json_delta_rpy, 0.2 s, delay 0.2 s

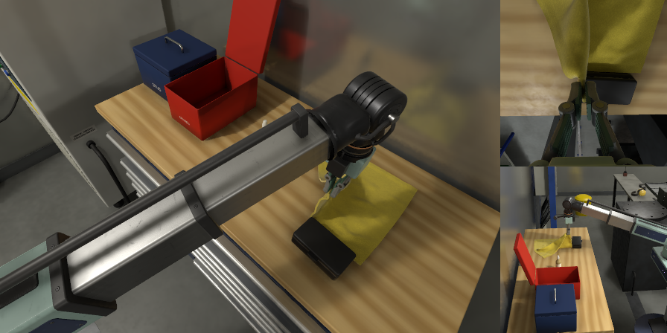R 774 -227 138, 0 0 -100, 1 -100 0, 5. Base. Camera 393 -322 624, 48 42 -77, 69 -73 3

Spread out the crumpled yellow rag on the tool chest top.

{"arm": {"position": {"x": -1.4, "y": -24.6, "z": -11.8}, "rotation": {"roll": -0.4, "pitch": 0.2, "yaw": -0.2}, "grip": 0.03}}
